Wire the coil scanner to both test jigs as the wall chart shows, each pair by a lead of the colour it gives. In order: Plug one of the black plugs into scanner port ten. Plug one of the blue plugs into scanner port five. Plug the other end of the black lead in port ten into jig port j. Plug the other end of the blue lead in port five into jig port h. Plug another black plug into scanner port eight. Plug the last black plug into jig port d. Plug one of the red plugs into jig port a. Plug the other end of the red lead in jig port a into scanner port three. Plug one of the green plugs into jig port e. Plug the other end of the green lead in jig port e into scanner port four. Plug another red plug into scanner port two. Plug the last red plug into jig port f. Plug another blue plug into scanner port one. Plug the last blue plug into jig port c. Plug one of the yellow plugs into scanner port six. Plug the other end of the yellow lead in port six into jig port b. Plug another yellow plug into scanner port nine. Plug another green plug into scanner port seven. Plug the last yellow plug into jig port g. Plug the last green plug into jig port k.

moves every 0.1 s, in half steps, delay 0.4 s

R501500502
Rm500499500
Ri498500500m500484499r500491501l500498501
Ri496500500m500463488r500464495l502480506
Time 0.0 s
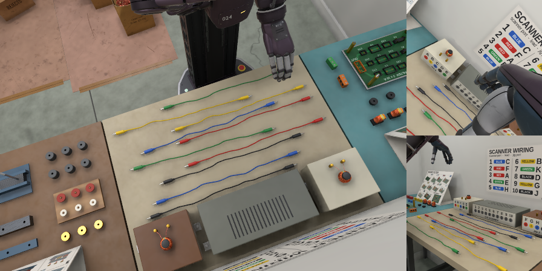C569 R541656359500600500538500407081t513490603i518589604m503590605r489590602l476588586e463620383

Ri496500500m501452468r502446473l505455497
Ri497500500m502463463r502455456l506448474
Rm502483472l504466460
Rr501496480l502488467
Rm500499494l500499487
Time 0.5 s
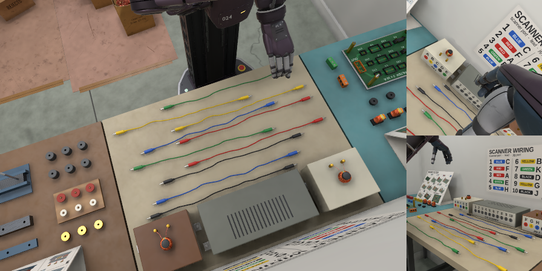C569 R541656359501600500538500407074t513490603i515589604m503563600r489567602l477577590e463620383

Rt500501500i500499500m500500496r500501495l500501495
R504504498t500512501i500489501
R504510494499500498500t500514501i500487501e498500501
R506522484498500496500t500514501i500485501e496498502
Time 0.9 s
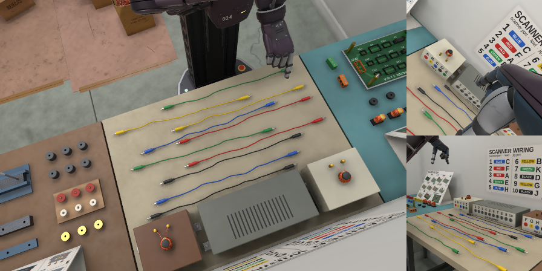C569 R541656359501600500538500407061t513489603i513589604m505537566r492533559l482532553e463620383

R506532475497500495500t500512500i500487500
R510544464497500493500t500513500i500487500
R513556456498502490500t500513500i500488500
R513562452497502488500t500503500i500497500
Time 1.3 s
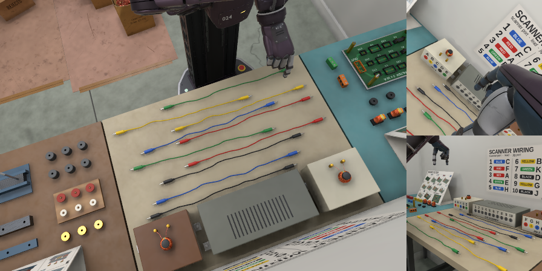C569 R541657358501600500538500407044t513501604i513577605m505537563r492534555l482533550e463620383

R512564450497502488500t501512498i501488498m500500498r500500499l500500499
R512562450495500489500t500502500i500497500m500500499r500500501l500499500
R514564449495502489500t500503500m499500500r500500501
R514564449497502488500t500505499i500495499m500500501r500500499l501500500
